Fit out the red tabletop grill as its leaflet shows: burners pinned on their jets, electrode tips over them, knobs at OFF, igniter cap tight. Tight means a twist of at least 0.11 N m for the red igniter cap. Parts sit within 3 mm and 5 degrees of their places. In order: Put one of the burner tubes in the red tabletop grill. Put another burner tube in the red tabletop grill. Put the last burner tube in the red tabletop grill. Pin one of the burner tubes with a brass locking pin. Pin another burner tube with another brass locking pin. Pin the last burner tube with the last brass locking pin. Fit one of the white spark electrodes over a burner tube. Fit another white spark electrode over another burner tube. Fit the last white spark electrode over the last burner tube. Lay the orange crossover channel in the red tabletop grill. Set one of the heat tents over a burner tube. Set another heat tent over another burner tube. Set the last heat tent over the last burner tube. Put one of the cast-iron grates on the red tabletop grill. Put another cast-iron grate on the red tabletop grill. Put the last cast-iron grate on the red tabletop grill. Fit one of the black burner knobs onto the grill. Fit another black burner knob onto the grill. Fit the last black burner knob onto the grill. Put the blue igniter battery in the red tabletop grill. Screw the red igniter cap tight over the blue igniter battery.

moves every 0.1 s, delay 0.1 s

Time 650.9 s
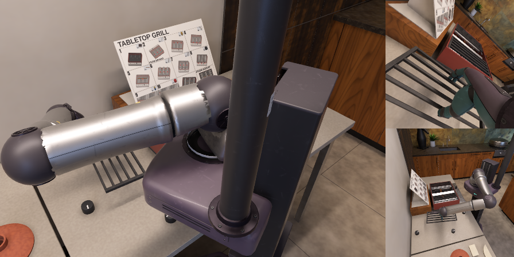C539 R431678436501600501586498551079t515500625i524594625m506594626r490543556l478542551e432589342

R518479489500498500500e507489483
R518479490499498500500
R522482493499497500500
R525484495498496499500
R529486496498495499500
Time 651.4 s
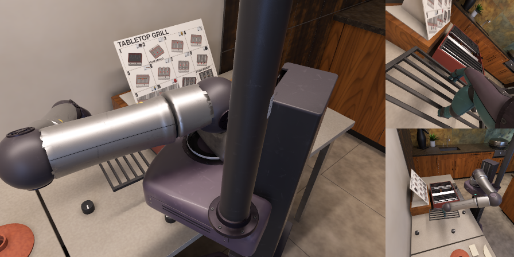C539 R438671432501600500584499554079t515500625i524594625m506594626r490543556l478542551e435584336

R531487497498494499500
R531487497498494500500
R531487497498494500500
R527489498
R523492500
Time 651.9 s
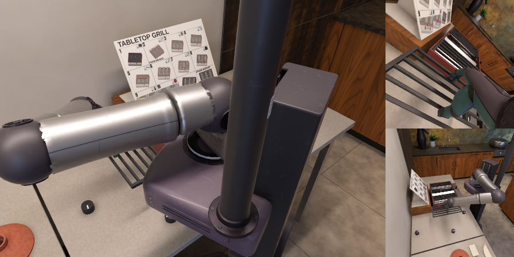C539 R449668431502600498580500560079t515500625i524594625m506594626r490543556l478542551e436579334

R517494501e501497498
R513495501
R509494501
hold
R503495500
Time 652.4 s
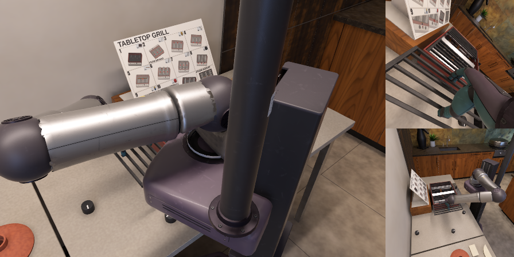C539 R454667431502600497579500561079t515500625i524594625m506594626r490543556l478542551e437577333

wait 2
R508496502
R514496504
R519496506499500500500
R521496507
R523497510
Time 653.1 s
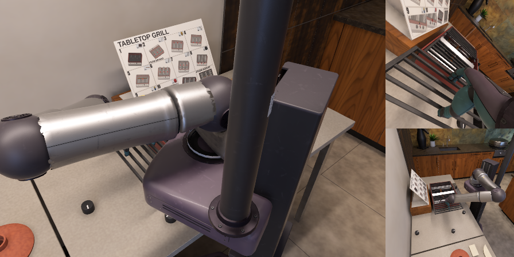C539 R458667431502600497579500561079t515500625i524594625m506594626r490543556l478542551e436576334

R526498513
R527498515
R528497516500500499500
R527497516e491497522
R528497516e491497524
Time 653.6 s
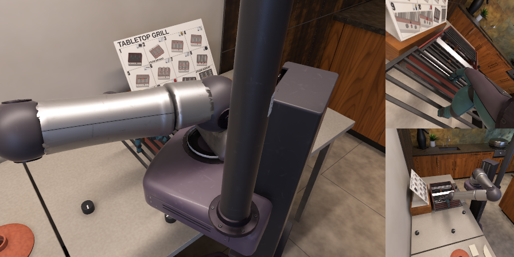C539 R468668437502600496579500561079t515500625i524594625m506594626r490543556l478542551e432574344

R528498516t501543495i499476500m499479497e491496526
R529498517e491494530
R531497519e491492536
R532496522e492490541
R533495523e493488546
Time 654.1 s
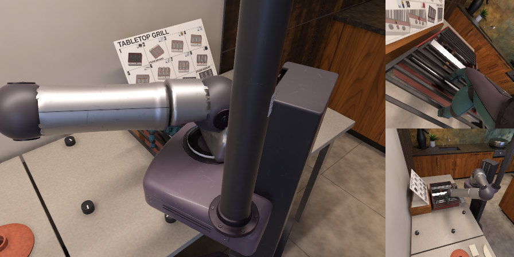C539 R478668443503600496579500561079t515500625i524594626m506594626r490543556l478542551e429573354

R533496524e495487549
R534496525e497485553
R534497525e501484557
R534497525e504483558
R533497525e508482558
